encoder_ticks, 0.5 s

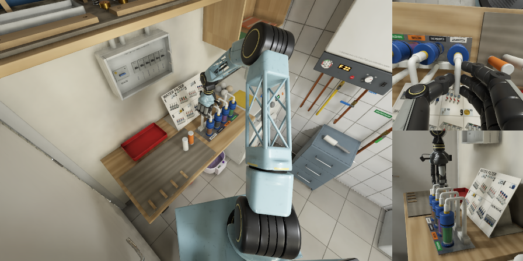R joints 17 54 22 89 -26 42 -109, 804 -37 212, 0 0 -100, -58 82 0, 7, tips 0 -17 175, 30 14 177, 0 14 177, -30 14 177. Torso joints 780. Camera 15 189 1045, 61 -12 -78, -19 -98 0
2244,2659,2294,3060,1749,2531,804,7,0,-17,175,30,14,177,0,14,177,-30,14,177,780

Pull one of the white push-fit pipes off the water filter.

2248,2641,2300,3063,1755,2545,800,0,0,2,166,30,5,174,0,4,174,-30,4,174,780
